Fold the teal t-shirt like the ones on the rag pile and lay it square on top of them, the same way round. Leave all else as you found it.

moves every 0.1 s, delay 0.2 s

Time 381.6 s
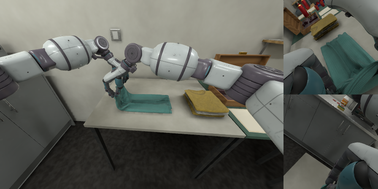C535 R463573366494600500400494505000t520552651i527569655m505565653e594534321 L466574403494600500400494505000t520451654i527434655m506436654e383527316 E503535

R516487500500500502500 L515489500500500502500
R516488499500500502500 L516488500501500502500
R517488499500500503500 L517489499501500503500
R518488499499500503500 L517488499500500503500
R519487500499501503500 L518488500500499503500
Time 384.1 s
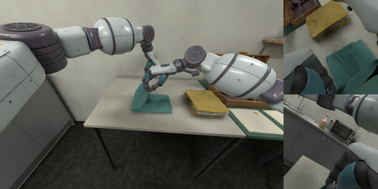C535 R513564364461592502409461514000t520553651i527570655m505565653e639550290 L513567401461592502408461497000t520451654i527434655m506436654e425508329 E503535

R516511499499502503500 L515510499500500503500
R516512499499502503500 L515510500501500503500
R515512500499502503500 L514511500501500503500
R515512500499502503500 L514511500501500503500e517501502
R514511500499502503500 L513511499500499503500e516500501
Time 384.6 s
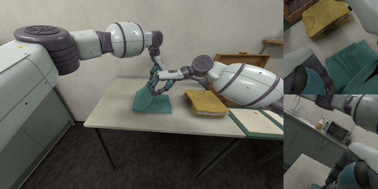C535 R521570363455590502412456517000t520553651i527570655m505565653e645555283 L521572401456590502410456497000t520451654i527434655m506436654e435510331 E503535

R513511499499502503500 L512509499500499503500e516500501
R513511499499502502500 L512510499e515503501
R512511500499502502500 L511509500501500502500
R511509500499501502500 L510509500501500502500
R511510499499501502500 L510509500501500503500
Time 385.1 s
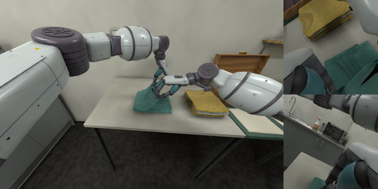C535 R528576363452587502415452521000t520553651i527569655m505565653e649559276 L527578401452588501412452496000t520451654i527434655m506436654e443511332 E503535

R511510499500501502500 L509509500
R509509500500502502500 L509508499500500502500
R508509500499501502500 L507508500500500502500
R507507500499501502500 L507507500500500502500
R505506500
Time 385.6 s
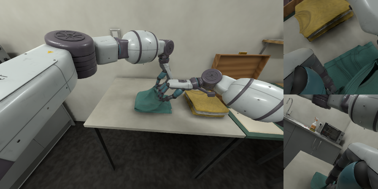C535 R533580363448586503417449524000t520553651i527569655m505565653e651563271 L532582401448585502415448495000t520451654i527434655m506436654e449513332 E503535

L502502500
hold
hold
hold
R503503499500500501500 L503503500500500501500
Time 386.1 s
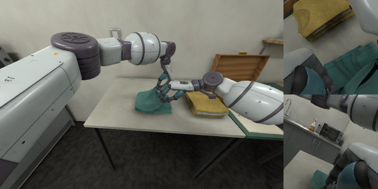C535 R534582363447585502418448524000t520553651i527569655m505565653e652564269 L533584401447585502415447495000t520451654i527434655m506436654e453514333 E503535

R505506499 L506506499500500503500
R508509499500500502500 L508510499500500504500
R509510499500500502500 L509510499501500504500
R510512499 L509511500501500505500
R509513499500500502500e504503492 L510511500501500505500
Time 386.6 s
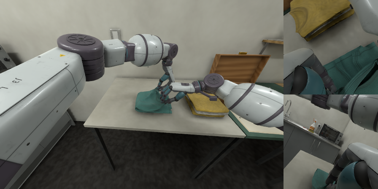C535 R536585363446584503419447524000t520553651i527569655m505565653e653565268 L535586401444583502417444495000t520451654i527434655m506436654e456515333 E503535

R510512500e504503492 L511512500500500505500
R511513500500500502500 L510512499500501505500
R510512499500500502500 L510512499501501505500e519512499
R509511498 L509511499501500504500e517514500
R508509499500500501500 L508510500501500504500e516514499
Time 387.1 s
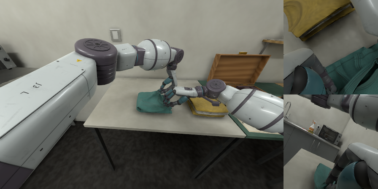C535 R541591362443582503421444524000t520553651i527569655m505565653e654568264 L540592400437578503422437495000t520451654i527434655m506436654e466518332 E503535

R506508500500500501500 L506508500e513511499
R504505500 L504506499500500502500e508507499
L501501500500500501500
R499502499499500500500
R500498500
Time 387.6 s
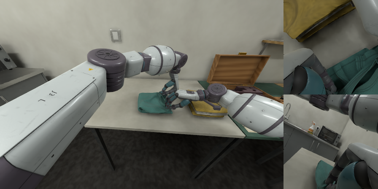C535 R545595362441581503422443524000t520553651i527570655m505565653e655570261 L543596400433574503426433494000t520451654i527433655m506436654e473525331 E503535

hold
hold
hold
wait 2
L500500500
hold
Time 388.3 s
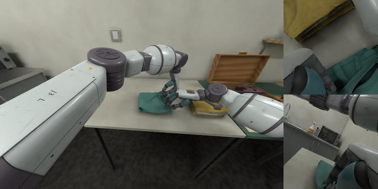C535 R545595362441581502422443525000t520553651i527569655m505565653e655570261 L543595400433574503426433495000t520451654i527433655m506436654e473524331 E503535

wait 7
Rt504523490i502480491m501493496 Lt505468486i502521490m501508496
R500499500t503509496i502491496m501501499 L500499500t504483493i502508496m500499499e500504501
R500498501t501490501i501506499m501512501 L501498500t502505498i503492499m500486500e500507501
Rt500480502i499514500m500515501 Lt502517500i503481501m500482501e500508501
R500498500t500478502i499515500m500517501 L500499500t501519500i502483500m500482501
Rt500485502i500510501m500509501 L500498500i501489500m500490501e501505501
R500498500501500500500t500495500 Lt500505500i500498499m500497500e501506501
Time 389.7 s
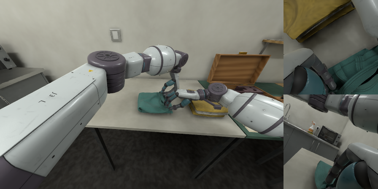C535 R545594362441581502422443525008t522546652i530574654m506575654e655570261 L543595400433574503426433495008t521454652i529427655m506425654e473527331 E503535

L500499500i500501499
Rt500501500i500499500 Li500501500
Lt500499500i500501500
L500500500
Rt500501500
hold
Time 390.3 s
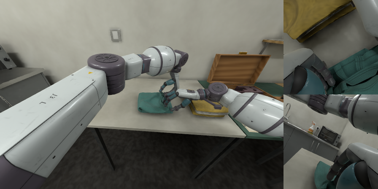C535 R545593362441581503422442524031t522532653i530583655m506584655e655570261 L543594400433574503426433495031t521468653i530417654m506416654e473528332 E503535

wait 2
R503499500 L503499500499500499500
R505497500499501498500 L505497500499500498500
R507496500499501497500 L506496500500500498500
R506495499499501497500 L506496500500500497500
R507496499499501497500 L507496500500500497500
R507495499499501497500 L507495500500500496500
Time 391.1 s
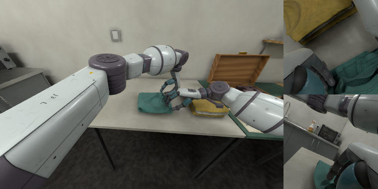C535 R547592362443582503421445526031t522533653i530583655m506584655e656568261 L545593400435576503424435495031t521467653i530417654m506416654e474528331 E503535

R507495499499501497500 L507495499500500496500
R507494498499501496500 L506494500499500496500
R506493498499502495500 L506494499499500496500
R507492498498504495500 L506493499500500495500
R506491497497507494500 L505492499500500493500
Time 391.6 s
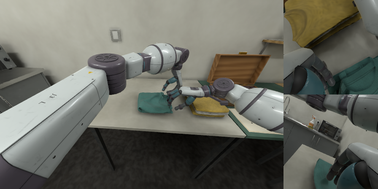C535 R550590361448585502419449528031t522533653i530583655m506584655e657565259 L548591400439580502420440495031t521467653i530417654m506416654e473528331 E503535

R506489496496509493500 L504490500500499491500
R505488494496510492500e508476493 L504489500500499490500
R506487494496511491500 L504489499500500490500
R505486494496511491500 L504489499499500490500
R505487494496511492500 L503489499499499490500
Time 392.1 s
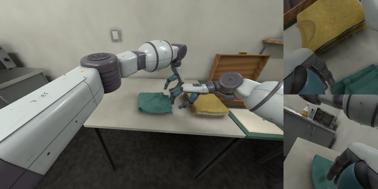C535 R554585359459591503418462542031t522533653i530583655m506584655e661556256 L552586400451587502413452495031t521467653i530417654m506416654e468528332 E503535

R504488494496511492500 L503490500500499490500
R503489495495511491500 L501490500500500490500
R502490496496512491500 L500491500500500490500
R501492496496512492500 L499493500500499491500
R501494496497513494500 L499495500499499492500
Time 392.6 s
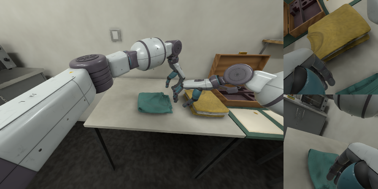C535 R557579357474597502423478561031t522533653i530583655m506584655e663547254 L554581399467594501406467495031t521467653i530417654m506416654e459529334 E503535

R501495497498514495500 L499495499499499493500
R501495497499515495500e501490499 L498495500500499493500
R500495497498515495500e500490502 L498495500500499493500
R499496497498514495500 L497496500500500493500
R500497498498513495500 L497497500500500494500
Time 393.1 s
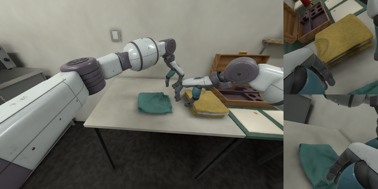C535 R558576355484599502439488578031t522533653i530583655m506584655e664542254 L554579399480598501402480493031t521467653i530417654m506416654e450532334 E503535

R500497499499513495500 L497498500500499494500
R500497499499513496500 L498497499499499494500
R500498498499512496500 L496498500499499495500
R500498498499512496500 L497498500500500495500
R500498499499511496500 L496499500500499495500e487503499
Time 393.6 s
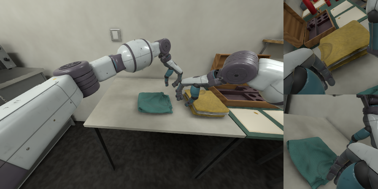C535 R558574354492600502459495591031t522533653i530583655m506584655e663539257 L553577399491600500401491492031t521467653i530417654m506416654e443535334 E503535

R499499500499510496500 L496499500500499495500
R499499500499509496500 L496499500500500496500
R499501499499508496500 L497501499500500496500
R500500500499505498500 L498500500
R500500500 L499500500
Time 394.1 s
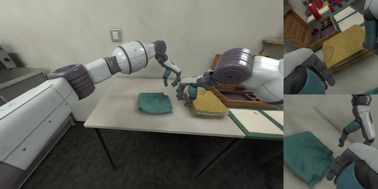C535 R558574354498600501474498597031t522533653i530583655m506584655e661538261 L552577399498600500400498492031t521467653i530417654m506416654e438538334 E503535

hold
hold
hold
R497501502500505500500t500497500i500503500m500503500 L498501500500501500500t500503500i500497500m500498500
R494502504500510500500 L495502500500502500500
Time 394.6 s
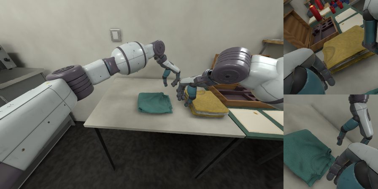C535 R558574353500600500479500598031t522533653i530583655m506584655e660538263 L551577399500600500400500491031t521467653i530417654m506416654e436539334 E503535

R491504505500513500500m500502500e490498518 L494503501499503500500
R490504506500513499500 L493503501499504500500m500499500
R491504506500515499500 L493504501500504500500
R490504506500516500500 L493503501501505500500
R490505505500517500500 L493504500500505500500
